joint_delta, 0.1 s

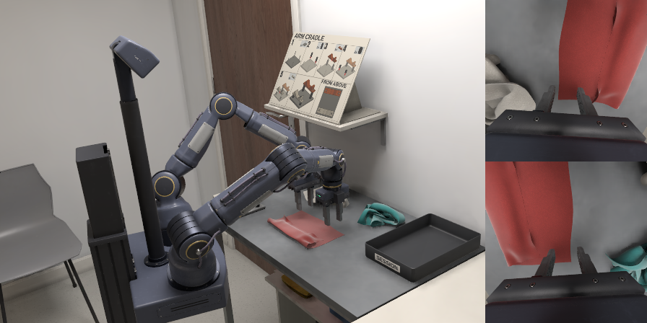R joints -7 61 26 64 -43 73 -64, 578 -29 45, -2 0 -100, 97 26 -2, 42. L joints -17 46 -8 83 -16 57 -55, 536 124 46, -2 0 -100, -97 -26 2, 42. Torso joints 430. Base. Camera -104 -1548 913, 23 91 -35, 95 -28 -11

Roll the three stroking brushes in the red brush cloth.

R504497506509491489506500 L496499496504495488505500
